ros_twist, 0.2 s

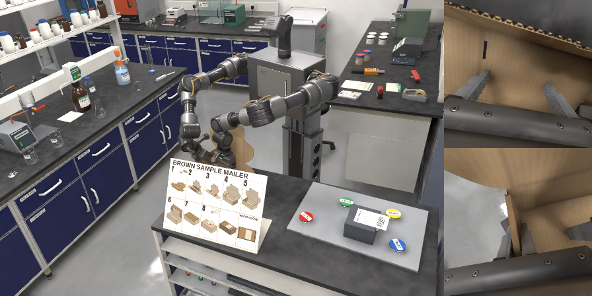R 463 -156 916, -60 1 -80, 1 100 0, 12. L 481 -11 905, 0 0 -100, 2 -100 0, 99. Base. Camera 1414 1117 1995, -53 -65 -54, -73 68 -9

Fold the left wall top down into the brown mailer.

right_twist: {linear: {x: -0.002, y: 0.001, z: -0.009}, angular: {x: 0.00, y: 0.00, z: 0.00}}
right_gripper: {position: 0.011}
left_twist: {linear: {x: 0.000, y: 0.000, z: 0.000}, angular: {x: 0.00, y: 0.00, z: 0.00}}
left_gripper: {position: 0.099}
cmd_vel: {linear: {x: 0.000, y: 0.000}, angular: {z: 0.00}}
